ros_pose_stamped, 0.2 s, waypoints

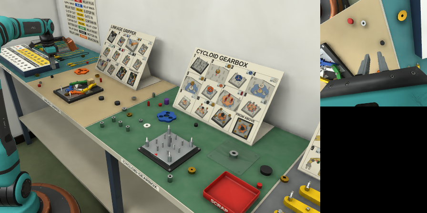R 649 275 932, 0 -1 -100, 49 87 -1, 22. Base. Camera -370 -927 1498, 77 39 -50, 45 -89 0
pose: {position: {x: 0.6489, y: 0.2752, z: 0.9319}, orientation: {x: 0.253, y: 0.967, z: -0.005, w: 0.001}}
gripper: {position: 0.0223}
base: {forward: 0.0000, left: 0.0000, turn_left: 0.000}

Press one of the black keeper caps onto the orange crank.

pose: {position: {x: 0.6569, y: 0.3115, z: 0.9125}, orientation: {x: 0.258, y: 0.966, z: -0.001, w: 0.001}}
